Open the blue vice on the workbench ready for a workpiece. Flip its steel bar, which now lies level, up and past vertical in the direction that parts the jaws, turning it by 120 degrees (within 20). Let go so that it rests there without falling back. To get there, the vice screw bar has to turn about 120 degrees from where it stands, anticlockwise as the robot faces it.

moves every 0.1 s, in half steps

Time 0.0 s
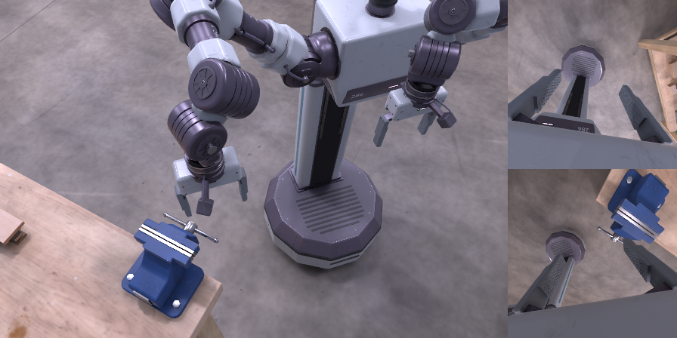C556 R475676343500600500405500468104e469601404 L583687390500600498404499472104e639602404

R502498504 L502498504
hold
L501494502
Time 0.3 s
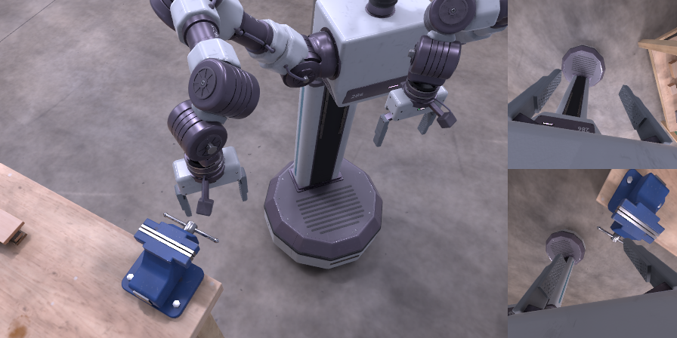C556 R475676343500600500405500468104e469601404 L583687390500600498404499472104e639602404

Re496496495 L501490502e499492498
Re492494493 L502486504e498486496
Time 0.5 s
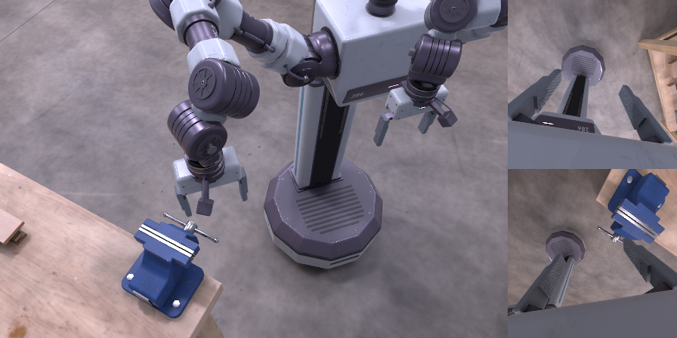C556 R475676343500600500405500468104e468600404 L583686389500600498404499472104e639602404

R501500502e488492493 L502482504e498482496
Re488492493 L502478504e498480496
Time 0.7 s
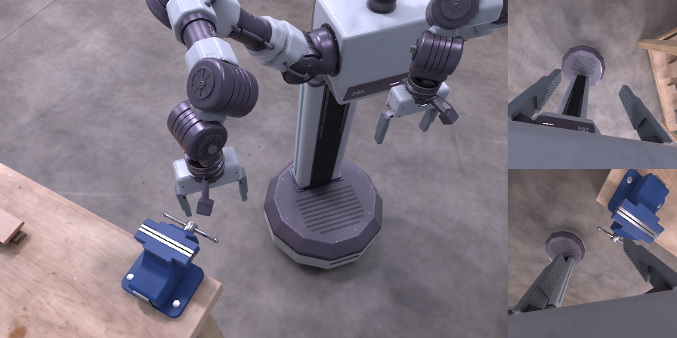C556 R475677343500600500405500468104e467599404 L583684390500600498404499472104e639600404

Re488488493 L501472502e499474498
R502498504e485486492 L502468504e499470498
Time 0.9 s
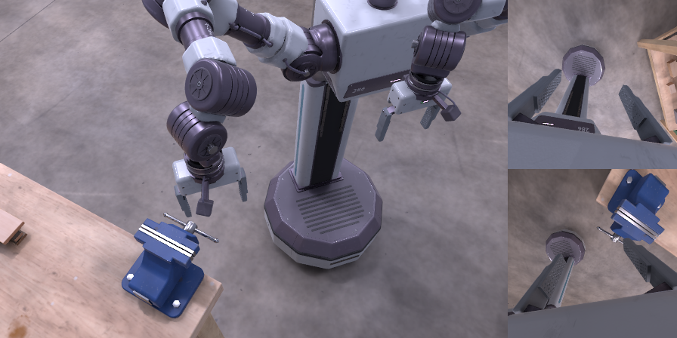C556 R475677343500600500405500468104e466598403 L583681389500600498404499472104e639597404

Re484486490 L502466504e499468498
Re484484490 L502462504e498464496
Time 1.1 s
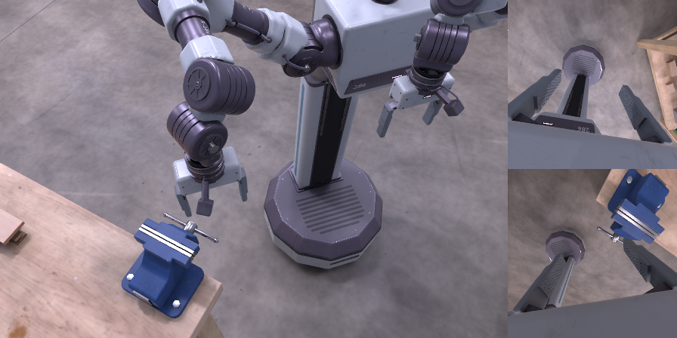C556 R475677343500600500405500468104e464597403 L583678390500600498404499472104e639593404

Re483484488 L501460502e496462497
Re483482488 L501456502e497458499
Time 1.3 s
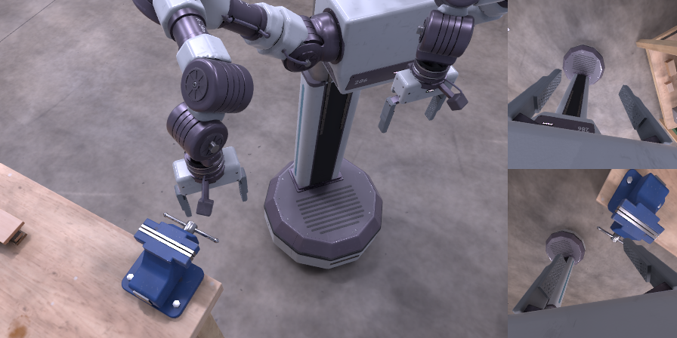C556 R475677343500600500405500468104e462595402 L583673389500600498404499472104e639589404

Re483482488 L502456504e497458499
Re485480487 L502454504e497456499
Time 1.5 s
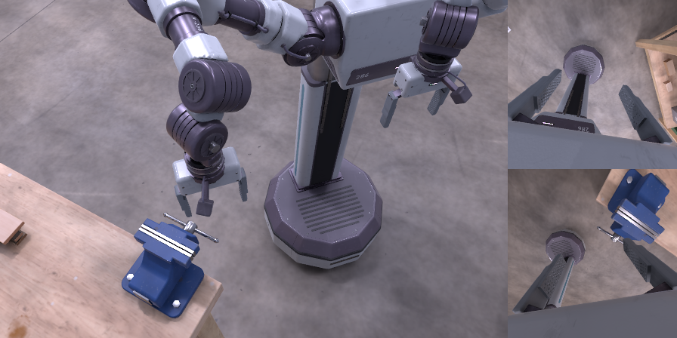C556 R475677343500600500405500468104e461593401 L583669389500600498404499472104e639585404

Re485480487 L502454504e497456499
Re487480486 L502452504e497456499
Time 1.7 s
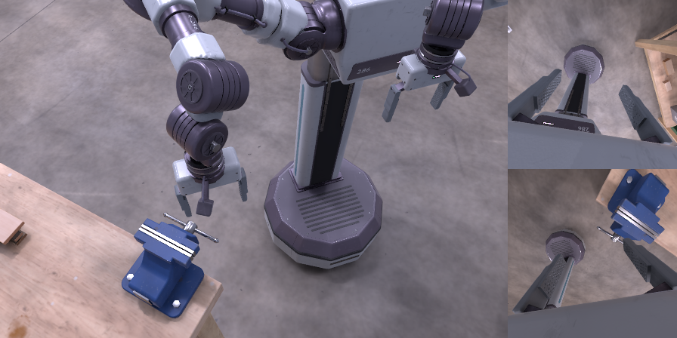C556 R475677343500600500405500468104e459591400 L583665389500600498404499472104e639580405

Re487482486 L502450504e498456501
Re489482485 L502450504e498456501
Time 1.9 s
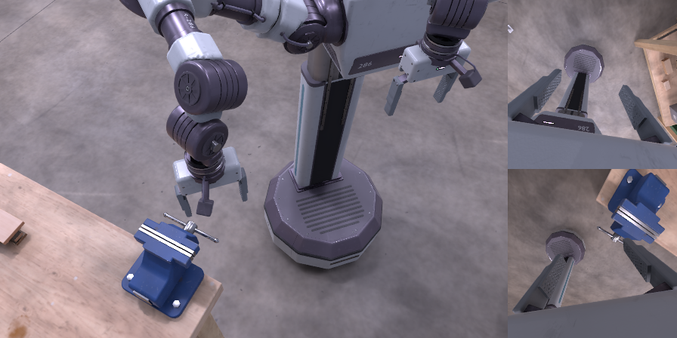C556 R475677343500600500405500468104e458589399 L583659390500600498404499472104e639575405

Re489482485 L502452504e498456501
Re491480485 L502454504e497456499
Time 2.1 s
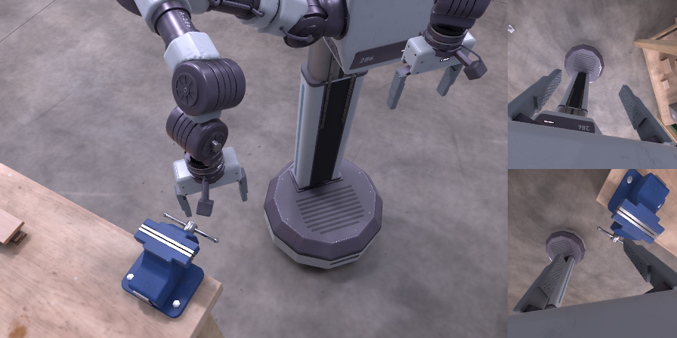C556 R475677343500600500405500468104e456587398 L583654390500600498404499472104e639571405

Re491480486 L502456504e496458497
Re493480486 L504458503e498460496
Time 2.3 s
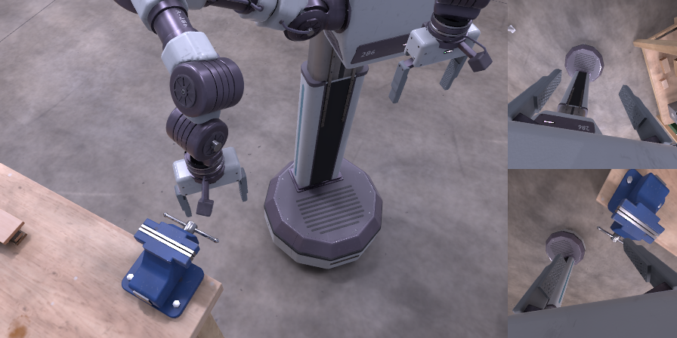C556 R475677343500600500405500468104e455585397 L583650390500600498404499472104e639566405

Re493480486 L501460502e498460496
Re493482486 L502464504e497462495
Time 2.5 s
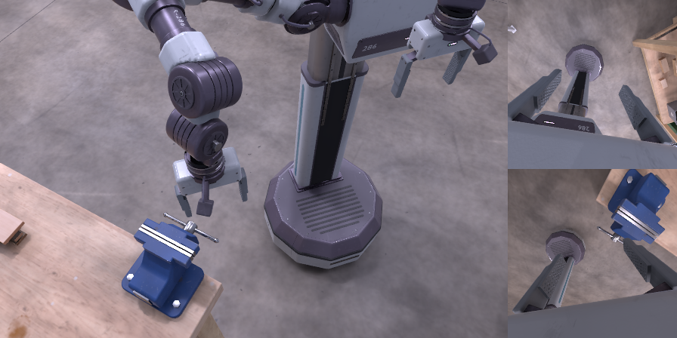C556 R475677343500600501405500468104e454582396 L583646389500600498404499472104e639562405

Re493482486 L502466504e497462493
R502496504e496484486 L502470504e497468495
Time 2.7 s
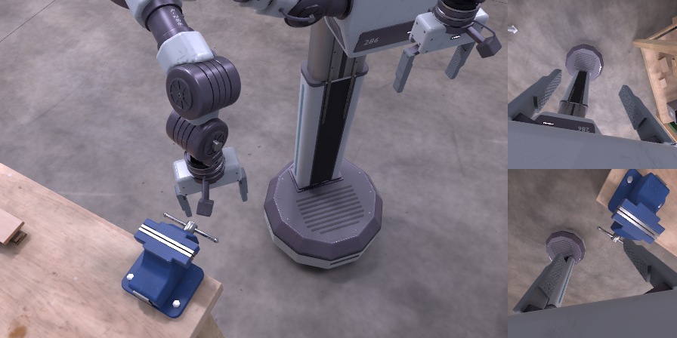C556 R475677343500600500405500468104e454581394 L583642389500600498404499472104e639558404

Re497486488 L502472504e496474497
Re500490491 L502476504e496480497
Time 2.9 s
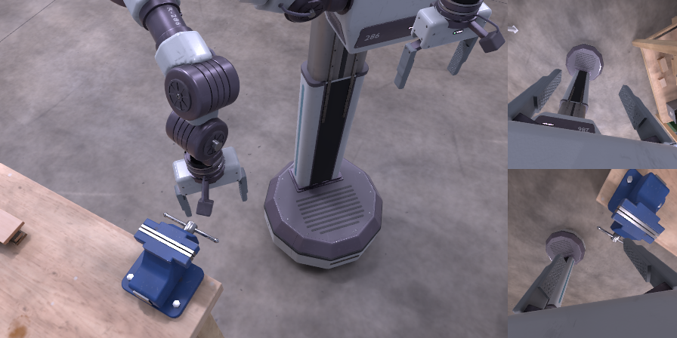C556 R475677343500600501405500468104e453579394 L583640389500600498404499472104e639555404

L502480504
Re501494493 L502486504e497488499
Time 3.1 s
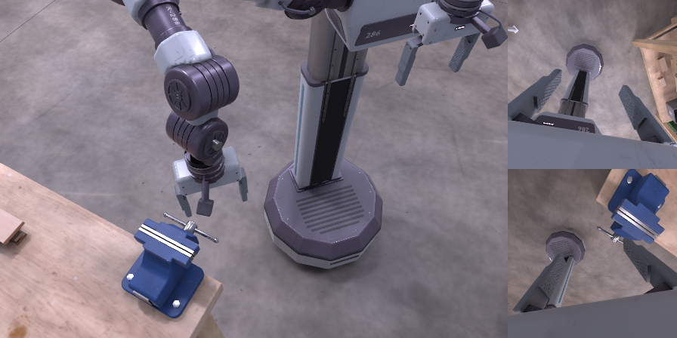C556 R475677343500600500405500468104e453578393 L583638389500600498404499472104e639554404

L502490504
hold
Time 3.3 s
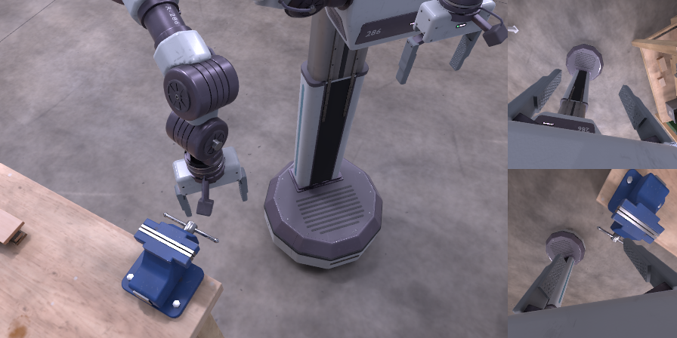C556 R475677343500600500405500468104e453578393 L583637389500600498404499472104e639552404

hold
hold
R512506503501500497460
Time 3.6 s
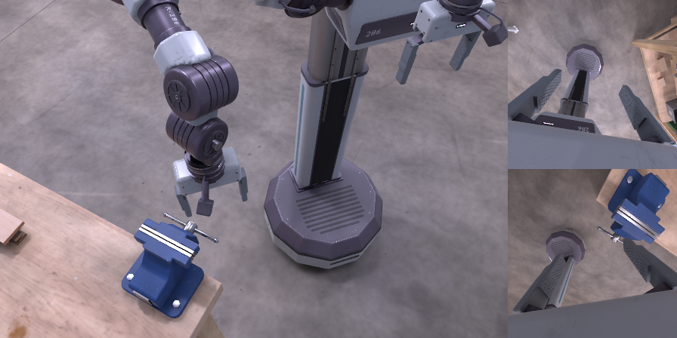C556 R475677343500600500405500468104e453578393 L583637389500600498404499472104e639552404

R525518501502498495460
R540534501502498490460
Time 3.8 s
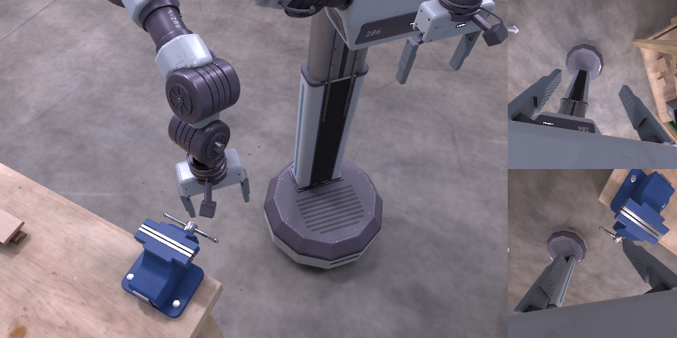C556 R477679343501600501405502468096e453579391 L583637390500600498404499472104e639552404

R548542499500498487460
R555550503500500482460
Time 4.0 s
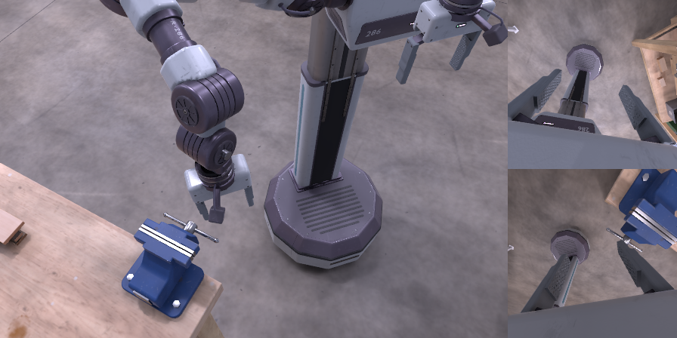C556 R482683342506600502406506467078e453581389 L583637389500600498404499472104e639552404

R560552505501502478500
R562554509500504476500
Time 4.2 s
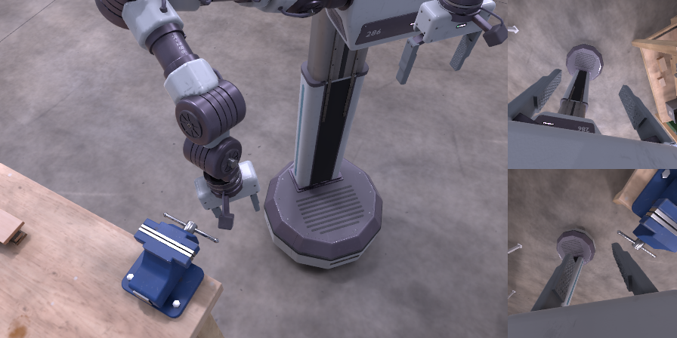C556 R488689342513599502406513468060e452586387 L583637389500600498404499472104e639552404

R557550509497506475500
R553546510496508473500
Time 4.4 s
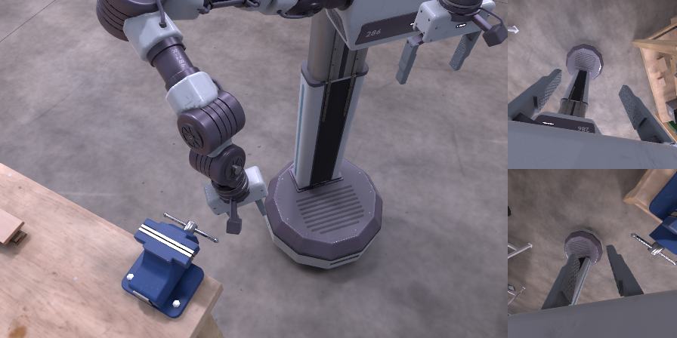C556 R493694343521598502407521469048e451591387 L583637389500600498404499472104e639552405

R550542512495510471500
R547538511495514471500
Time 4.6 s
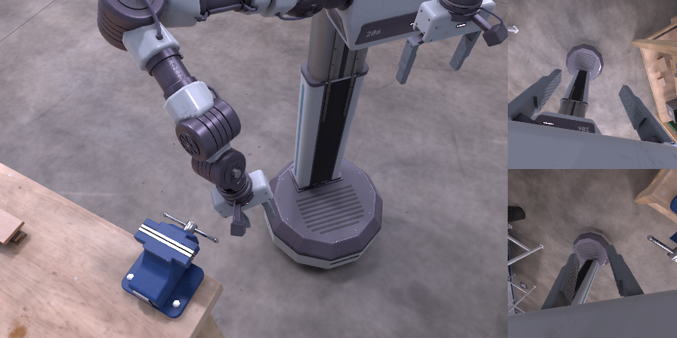C556 R498699344531595500409529472047e448596388 L583637389500600498404499472104e639552404

R543534511495516471500
R538530511495516471500
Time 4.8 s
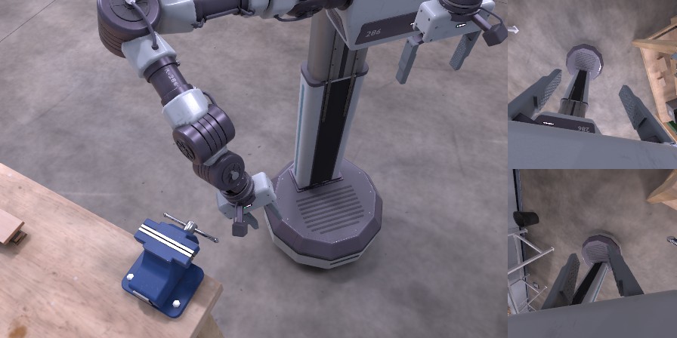C556 R503703345540592496410538477047e445602391 L583637390500600498404499472104e639552404

R536526510495518471500
R533522509494520474500
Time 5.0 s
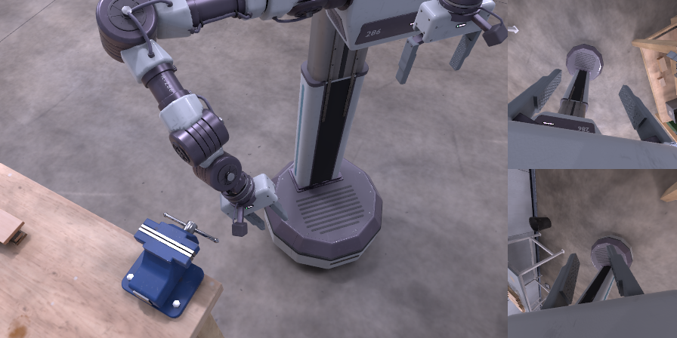C556 R506706345548587492413547482047e443608394 L583637389500600498404499472104e639552405

R528520509494522474500
R524516509494522474500
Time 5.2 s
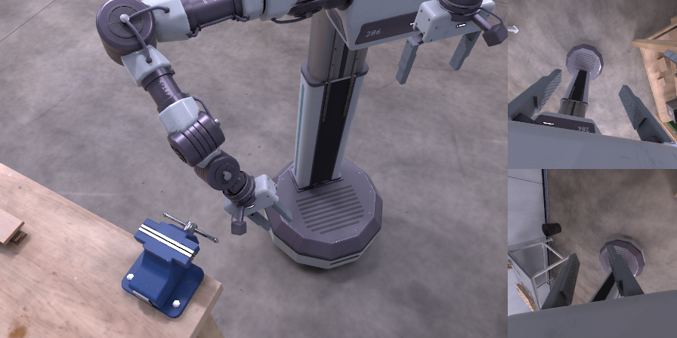C556 R509709346555582487417554487047e440614398 L583637389500600498404499472104e639552404

R521516508494522474500e484544541
R518512505494524474500e487540539
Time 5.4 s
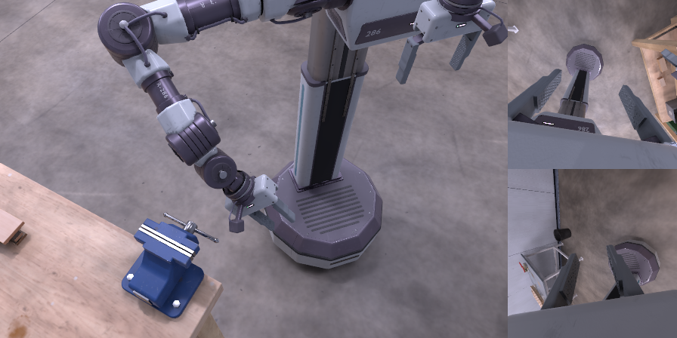C556 R512711346561577481421561492047e438619403 L583637390500600498404499472104e639552404

R511510506495524476500
R509508505493526477500
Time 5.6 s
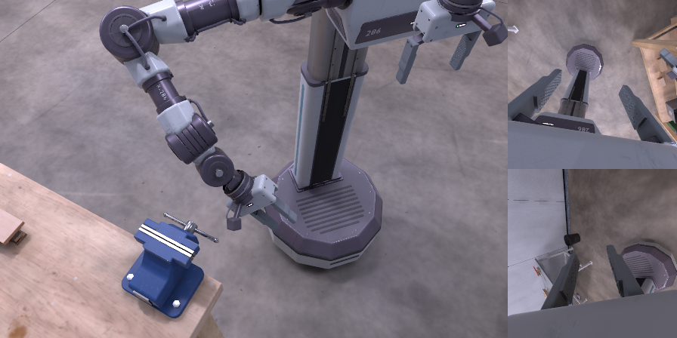C556 R513712347566571474427568498047e437624408 L583637389500600498404499472104e639552404

R507506506493526477500e492570572
R503506507495528476500
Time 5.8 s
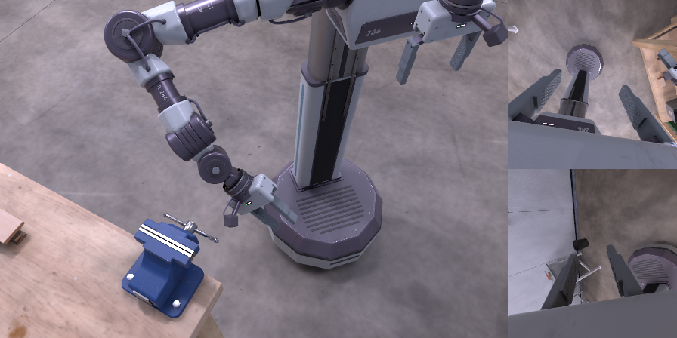C556 R514713347569564467433574503047e436631415 L583637389500600498404499472104e639552404

R500504504494528478500
R495504504494528478500
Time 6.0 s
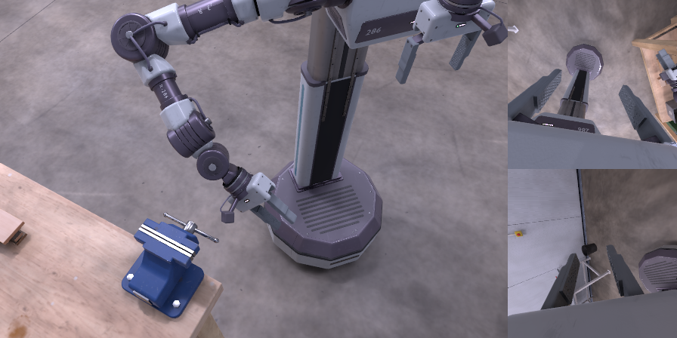C556 R514714347570560461438578507047e436637423 L583637390500600498404499472104e639552404

R493504503494528478500
R489506505495528480500
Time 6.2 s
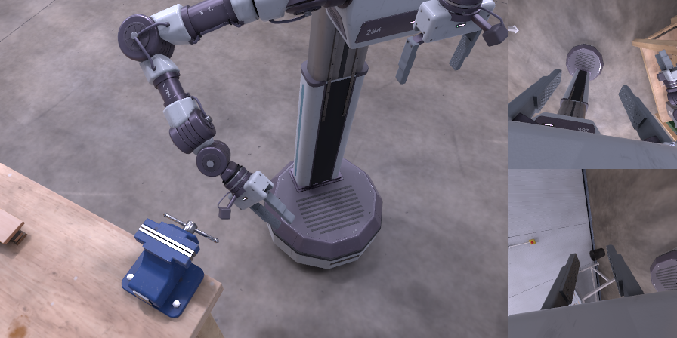C556 R513714347570552451447584513047e437643430 L583637390500600498404499472104e639552404

R486504504494528483500
R482502504494530483500
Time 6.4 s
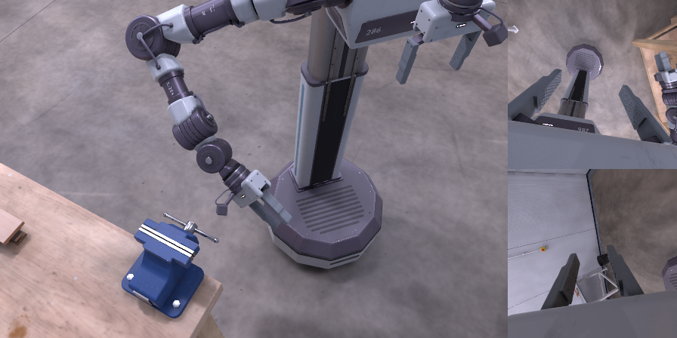C556 R512715347568547443453587516047e439648437 L583637389500600498404499472104e639552404

R478504506493530481500
R475504507492530484500
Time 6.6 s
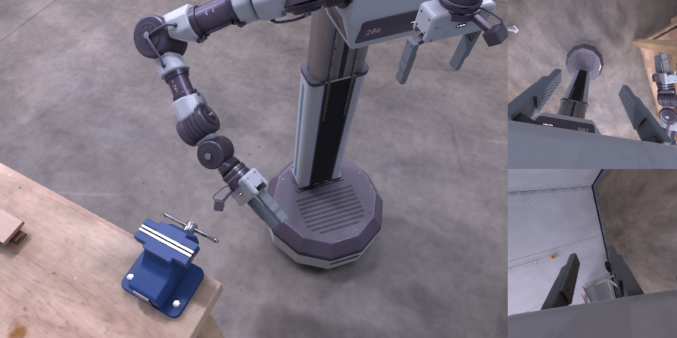C556 R509716348564541435461590519047e441652444 L583637390500600498404499472104e639552404

R471504509493530486500
R467504509493532486500
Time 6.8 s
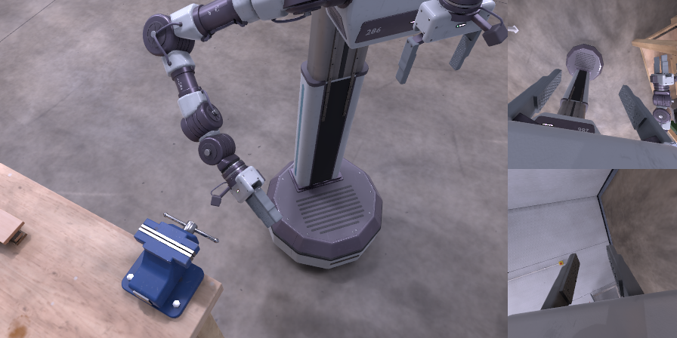C556 R506716348559536428468593520047e444656451 L583637390500600498404499472104e639552404

R465504510493532486500
R463504511492532488500
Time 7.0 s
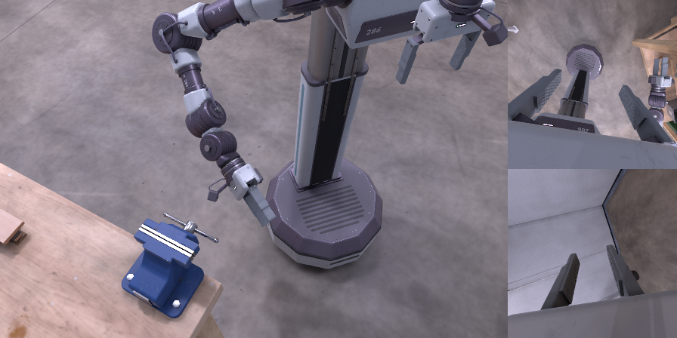C556 R503717349552532421475595521047e448660457 L583637390500600498404499472104e639552404

R460506514492532488500
R458506515493530490500
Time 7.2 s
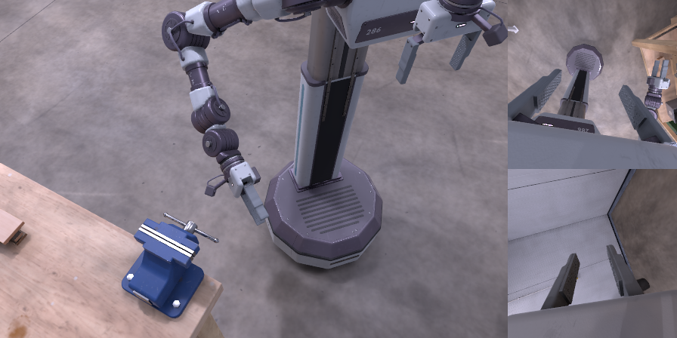C556 R499717350544527414482596521047e453664464 L583637390500600498404499472104e639552404

R457506516492530493500
R455504517492530493500
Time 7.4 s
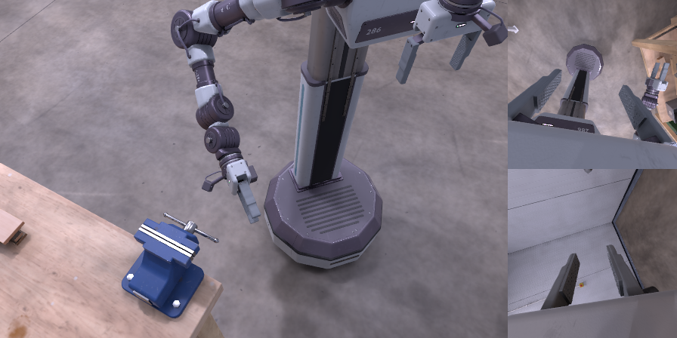C556 R494718351535524410487597521047e457666469 L583637390500600498404499472104e639552404

R454504519492532493500
R450504521493532494500
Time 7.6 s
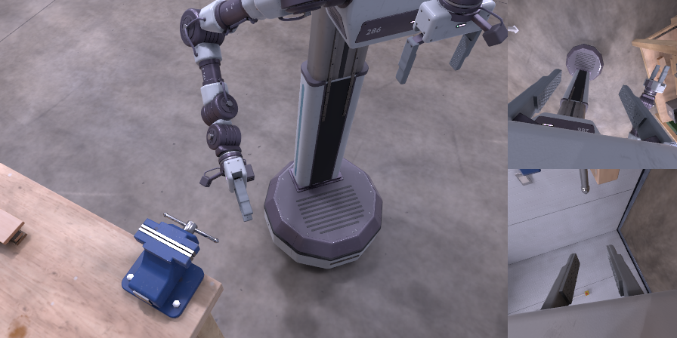C556 R489719353526521406492598519047e462669474 L583637389500600498404499472104e639552404

R450504521491532495500e543522535
R448504522492530497500
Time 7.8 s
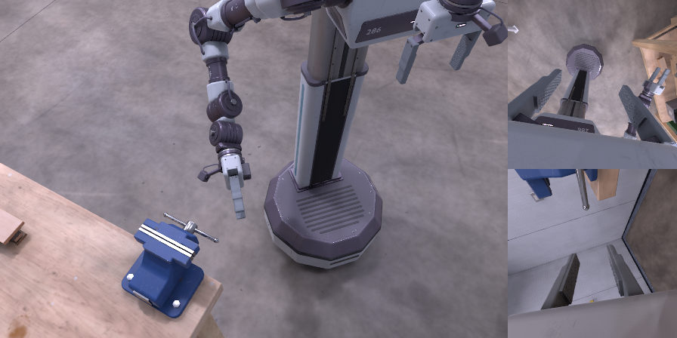C556 R484719355516518403495598517047e466671477 L583637390500600498404499472104e639552404

R448504522492530497500
R446502526491532500500
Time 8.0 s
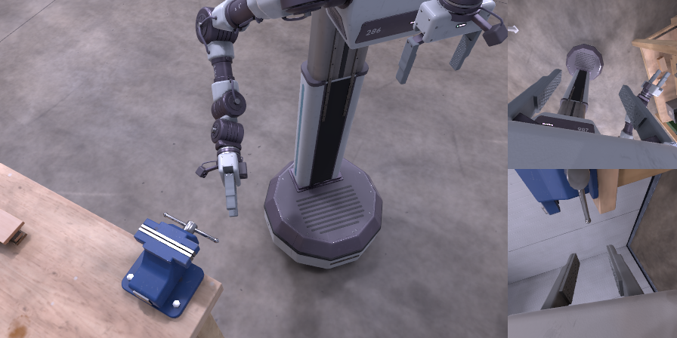C556 R479720357506515401498599515047e471673480 L583637390500600498404499472104e639552404

R445502528491532500500
R446502530492530502500
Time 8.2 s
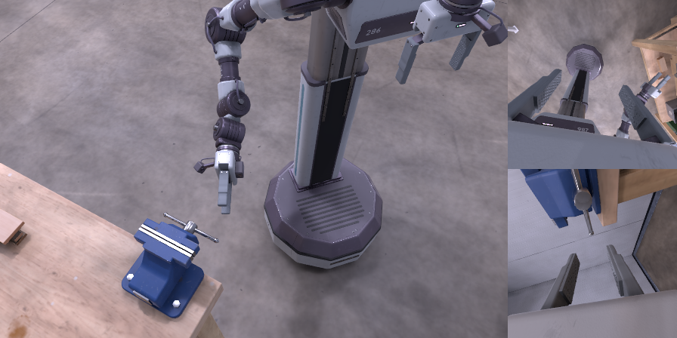C556 R473721360494512401500599512047e476675483 L583637389500600498404499472104e639552404

R445502528492530502500
R445502528492530502500
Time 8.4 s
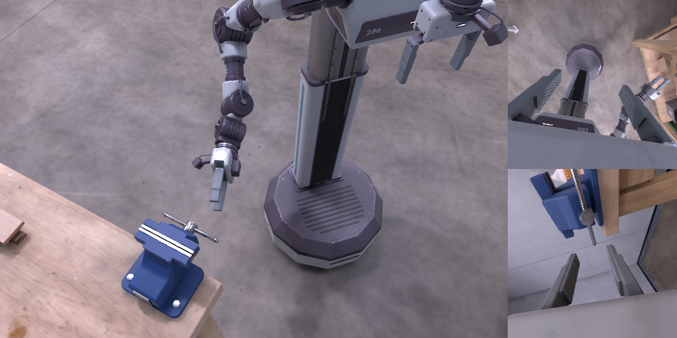C556 R467721363484510402500600510047e481677485 L583637390500600498404499472104e639552404

R447502529493530503500
R450502530494530505500
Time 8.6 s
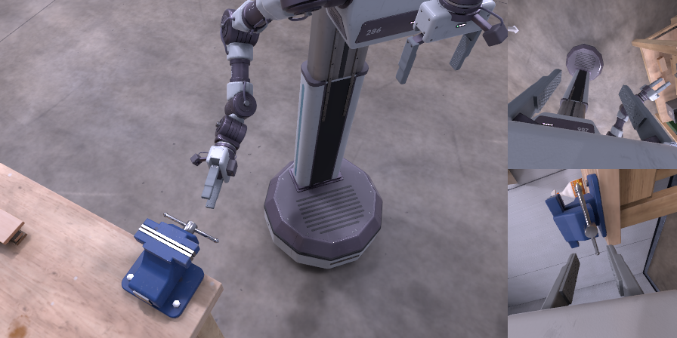C556 R463721364476508403500600508047e486679486 L583637390500600498404499472104e639552404

R451500527494528505500
R460498523493524503500
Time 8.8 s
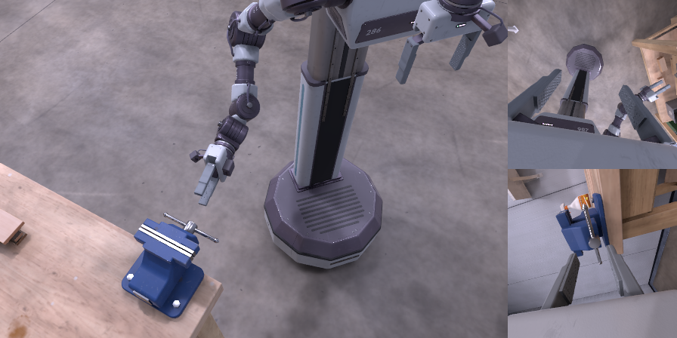C556 R456722368464504407499600505047e490681486 L583637390500600498404499472104e639552404

R466498521493520503500
R475498516495516503500
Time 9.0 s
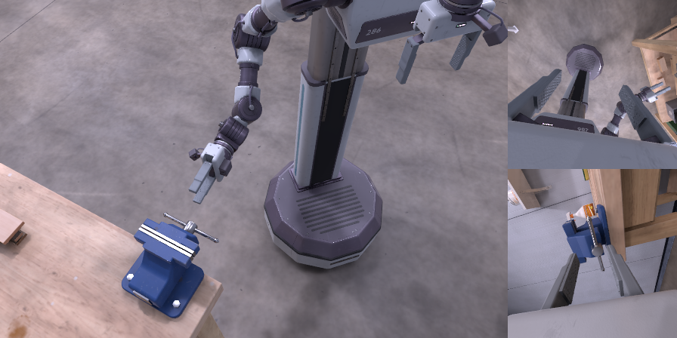C556 R453721370458501409498600502047e493683485 L583637390500600498404499472104e639552404

R482498513497510504500
R490496507499506503500
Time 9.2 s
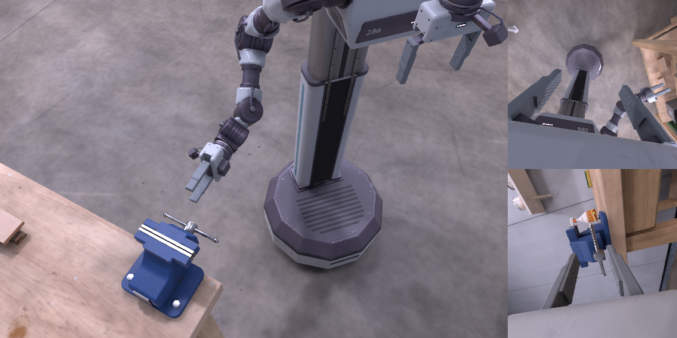C556 R450722371454500411497600502047e495684485 L583637389500600498404499472104e639552404

hold
R501498502
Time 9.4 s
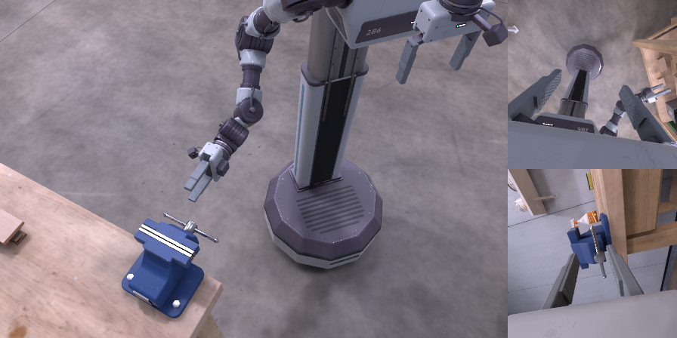C556 R450721371453500412497600502047e495685485 L583637390500600498404499472104e639552404

hold
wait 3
R502496504
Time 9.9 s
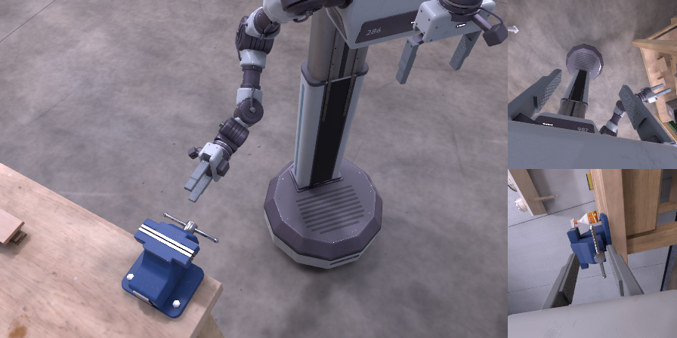C556 R450722371453500412497600502047e495685485 L583637390500600498404499472104e639552404

hold
hold
hold
